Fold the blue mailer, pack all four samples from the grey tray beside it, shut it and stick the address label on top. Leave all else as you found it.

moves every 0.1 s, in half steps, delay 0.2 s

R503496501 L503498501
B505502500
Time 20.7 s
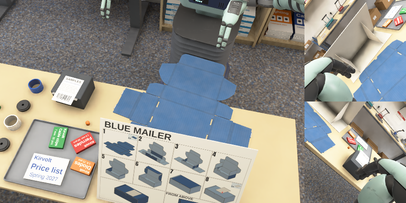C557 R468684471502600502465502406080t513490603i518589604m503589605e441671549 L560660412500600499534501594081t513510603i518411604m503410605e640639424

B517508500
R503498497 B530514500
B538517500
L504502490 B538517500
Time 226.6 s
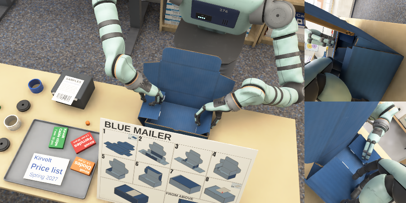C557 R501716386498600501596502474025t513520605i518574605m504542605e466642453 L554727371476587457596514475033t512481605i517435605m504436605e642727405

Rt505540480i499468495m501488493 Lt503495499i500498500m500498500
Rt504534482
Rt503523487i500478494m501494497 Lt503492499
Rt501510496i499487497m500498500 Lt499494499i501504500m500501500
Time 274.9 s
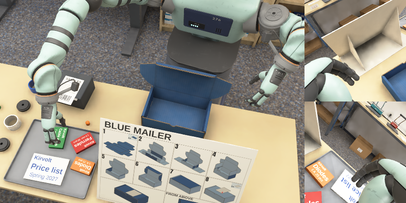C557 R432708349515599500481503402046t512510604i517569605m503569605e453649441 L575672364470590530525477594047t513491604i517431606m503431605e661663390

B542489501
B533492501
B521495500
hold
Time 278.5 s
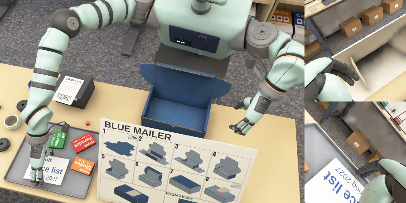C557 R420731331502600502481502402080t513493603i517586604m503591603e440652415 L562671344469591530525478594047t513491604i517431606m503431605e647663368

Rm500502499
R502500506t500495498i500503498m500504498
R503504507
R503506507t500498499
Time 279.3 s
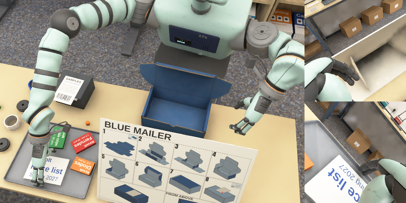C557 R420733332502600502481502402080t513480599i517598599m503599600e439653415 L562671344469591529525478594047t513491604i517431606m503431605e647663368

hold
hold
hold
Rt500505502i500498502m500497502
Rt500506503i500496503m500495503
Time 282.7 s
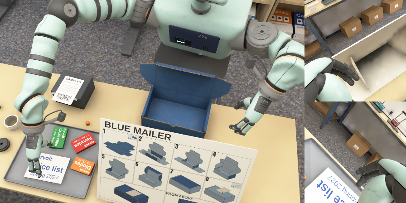C557 R421720333506600501481502402080t513486602i517590604m503569605e438646421 L562671344469591530525478594047t513491604i517431606m503431605e647663368

Rm500495500
Rm500495500
Rm500495500
Rm500495500
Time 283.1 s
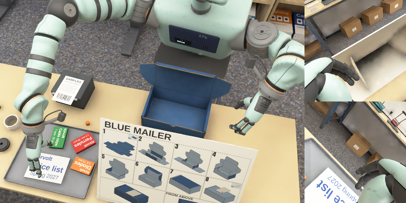C557 R421720333506600501481502402077t513487602i517590604m503563605e438646421 L562671344469591529525478594047t513491604i517431606m503431605e647663368

Rm500495500
Rm500495500
Rm500495500
Rm500495500
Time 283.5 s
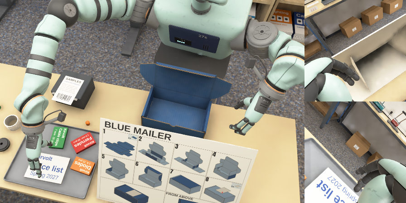C557 R421720333506600501481502402074t513486602i517590604m503556605e438646420 L562671344469591529525478594047t513491604i517431606m503431605e647663368

Rm500495500
Rm500495500
Rm500495500
Rm500495500
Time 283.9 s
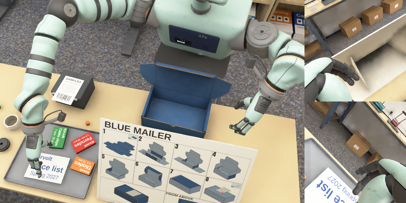C557 R421720333506600501481502402071t513486602i517590604m503550605e438646420 L562671344469591529525478594047t513491604i517431606m503431605e647663368

Rm500494500
Rt500505502i500497501m500499499
Rt500512503i500492502m500498498
Rt500505502i500496501m500498500
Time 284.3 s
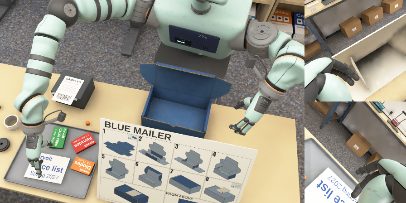C557 R421720333506600501481502402068t513486602i517590604m503544606e438646420 L562671344469591529525478594047t513491604i517431606m503431605e647663368

Rt500503501i500496501
Rt500505500i500495500
hold
hold
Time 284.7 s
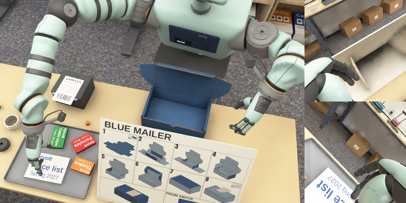C557 R421720333506600501481502402056t513494604i517584606m503542605e438646420 L562671344469591529525478594047t513491604i517431606m503431605e647663368

Rt500504500i500496500
Rt500505500i500496500
Rt500505500i500496500
Rt500504500i500496500
Rt500505500i500496500
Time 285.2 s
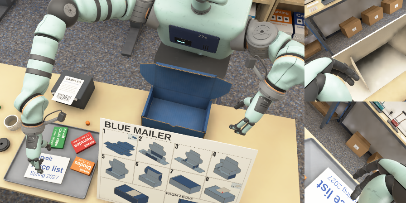C557 R421720333506600501481502402045t513501605i517576606m503542605e438646420 L562671344469591529525478594047t513491604i517431606m503431605e647663368

R501500502t500503500m500519501
R501508502t500496500i501504500m500536500
R501516502499500503500t500489500i501511500m500532500
R501518502t500485499i500513500m500527499
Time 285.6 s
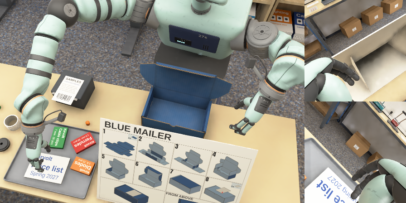C557 R421720333506600501481502402040t513507605i517572605m503546606e438646420 L562671344469591529525478594047t513491604i517431606m503431605e647663368

R502516504499500503500t500484496i500516496m500522497
R502516504t499484493i500516493m500519494
R503518503499502503500t500489494i500511494m500513494
R503518503i500507495
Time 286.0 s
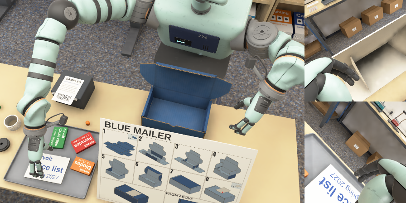C557 R420724333505600501481502402077t513494604i518585605m503582606e438647419 L562671344469591530525478594047t513491604i517431606m503431605e647663368

R502514504499500503500
R502514504
R502514504t501499500i500502499
R501512502
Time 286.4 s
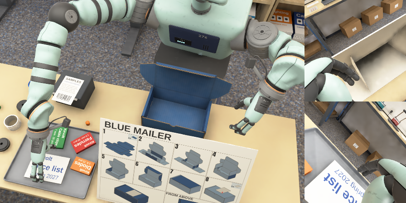C557 R421729333503600500480501402080t513481598i518597600m503598600e439649418 L562671344469591529525478594047t513491604i517431606m503431605e647663368

R501510502t500499500
R501510502t499500500
R501508502
hold
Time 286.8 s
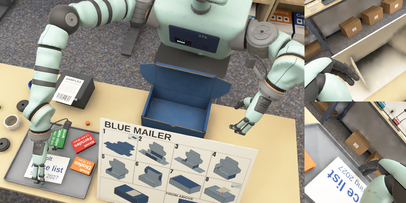C557 R421732333503600500480500402080t513480598i518599599m503599600e439651417 L562671344469591529525478594047t513491604i517431606m503431605e647663368

hold
hold
Rt500504502i500494503m501497502
R501498502t500504503i500493504m501496503
Rm500496503
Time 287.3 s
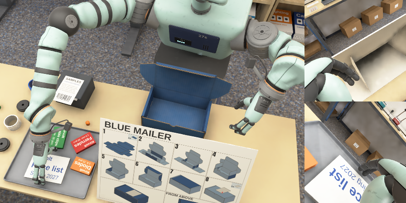C557 R421734333503600500480500402080t513480598i518599599m503599600e438652417 L562671344469591529525478594047t513491604i517431606m503431605e647663368

R501498502i500495503m500496503
Rt500504502i500494503m500495503
Rt500508503i500494502m500495502
Ri500495502m500494501
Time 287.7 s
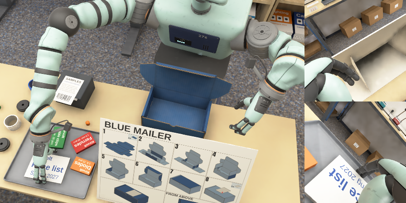C557 R420734333503600500480500402080t513484601i518592603m504593604e438652417 L562671344469591530525478594047t513491604i517431606m503431605e647663368

Rt500502501i500501500m500494501
Ri500502499
Rt500504501i500498500m500498500
Rt501518504i500490503m500494501
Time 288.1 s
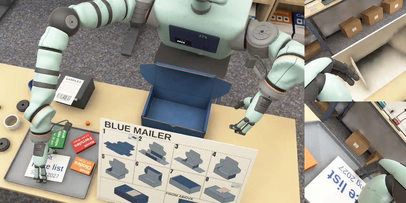C557 R420734333503600500480500402080t512488603i518589604m504589605e438652417 L562671344469591529525478594047t513491604i517431606m503431605e647663368

Rt501532504i499482504m500489501
Rt501538503i499478504m500486501
R499500503
Rt502540502i499475503m500484500
hold
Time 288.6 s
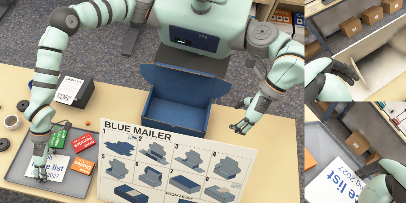C557 R420733333503600500480500402080t512490603i518586605m503587605e438652417 L562671344469591529525478594047t513491604i517431606m503431605e647663368

Rt502541502
R500502504
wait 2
R501498502
R501494502
R500492500
R499488503
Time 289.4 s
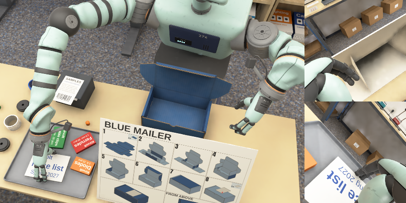C557 R420733333503600500480501402080t512490603i517586605m503586605e438652417 L562671344469591530525478594047t513491604i517431606m503431605e647663368

R500492504t502531498i500482499m500490499
R499490498t502526491i500479493m500485498
R499480498t503532482i500469487m500468494
R500472504t502524486i500476490
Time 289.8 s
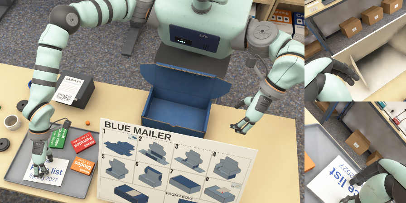C557 R420731333503600501480501402028t514526606i517561608m504571605e439651417 L562671344469591529525478594047t513491604i517431606m503431605e647663368

R500478506498500501500t498487505i501505503m500504502
Rt500488506i502502502m500510504
Rt500491505i502499501m501503503
Rt500499502i501496501m501496501
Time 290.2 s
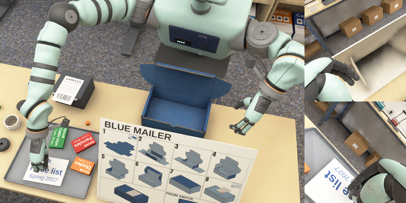C557 R420727333503600500480500402000t513541600i516548604m503547602e439648418 L562671344469591529525478594047t513491604i517431606m503431605e647663368

Rt500503500i500496500m500495500
Rt500503500i500496500m500497500
R501496502t500491500i500508500m500504500
R499496498t500485500i500514500m500510500
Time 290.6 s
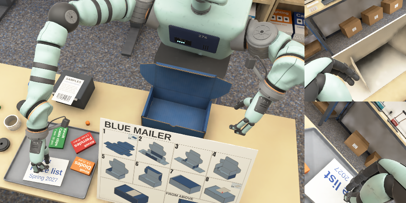C557 R420728333503600500480500402003t513533605i518546606m504550605e439649418 L562671344469591530525477594047t513491604i517431606m503431605e647663368

R498496496t500481500i500519500m500515500
R498498496t500481500i500519500m500517500
R498498496500498500500t500481500i500518500m500518500
R499498498t500481500i500518500m500518500
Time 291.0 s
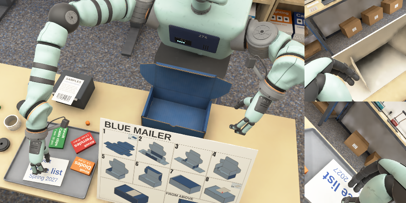C557 R420727332503600500480500402025t513521605i518558606m503559605e439649418 L562671344469591529525478594047t513491604i517431606m503431605e647663368

R499498498t500482499i500514500m500517500
R501496497t500482496i500516496m500517497
R501496497499498498500t500483494i500516493m500517494
R499498498i500512494
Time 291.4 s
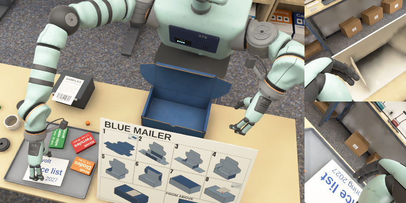C557 R419728331503600500481500402072t513497605i518582606m503582606e439651417 L562671344469591529525478594047t513491604i517431606m503431605e647663368

Rt500493496i500509495
R501498502i500505496
R501498502i500504497
R501498502500498500500i500503497
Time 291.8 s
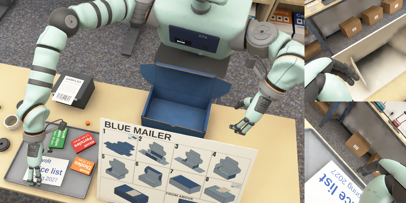C557 R419728330504600500482500402080t513481599i518595602m503598600e438652417 L562671344469591529525478594047t513491604i517431606m503431605e647663368

R501500502i500503497
R501502502i500503497
R502504504i500503497
R502504504i500503497
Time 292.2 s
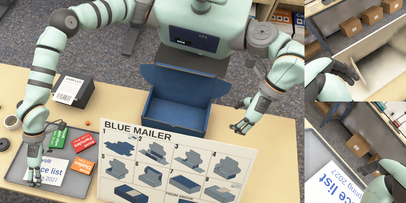C557 R419728330504600500483500401080t513480598i518595602m503599600e438653416 L562671344469591529525478594047t513491604i517431606m503431605e647663368

R502506504i500503497
R502510504i500503497
R501512502i500503497
R501512502i500503497
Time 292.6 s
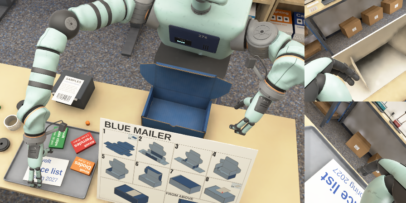C557 R419730330504600500483500401080t513480598i517595601m503599600e438654416 L562671344469591529525478594047t513491604i517431606m503431605e647663368

R501508502i500503497
Ri501503497
Ri501504496
Ri501505495
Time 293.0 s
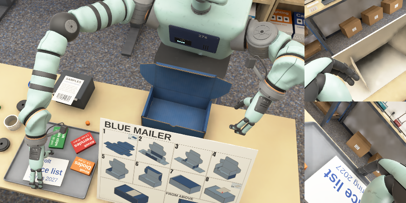C557 R419733330504600500483500401080t513480598i517595601m503599600e438656416 L562671344469591529525478594047t513491604i517431606m503431605e647663368

Ri501503496
R502500504t500502501i500498501
R502502504t500510504i499489505m500496501
R502504504t501524507i499480507m500491502
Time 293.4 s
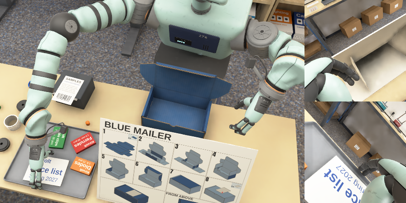C557 R419733330503600499483500401080t513480598i518599598m503599600e438656415 L562671344469591530525478594047t513491604i517431606m503431605e647663368

Rt502537506i499473506m500486503
R502506504t502533503i499474505
Rt501524500i500476504m500490502
Rt500478494i501516496m500505501
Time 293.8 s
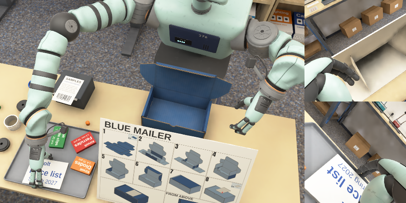C557 R419733329503600498483499402079t513500604i517590602m503594601e438656416 L562671344469591529525478594047t513491604i517431606m503431605e647663368

Rt499469491i501521493
Rt499470490i501524491m500508499
Rt499491496i500511495
Rt501502501i500499501m500503500
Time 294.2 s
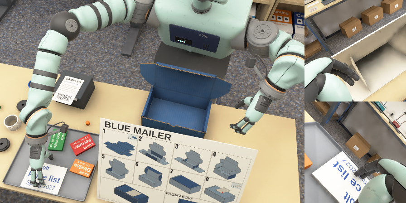C557 R419733330503600498483499401080t513490603i518591603m503593602e438657416 L562671344469591529525478594047t513491604i517431606m503431605e647663368

R501504508t502504502i500495503
R503504512t502503501i500495502
R501502513t500501500
R501500513m501499501
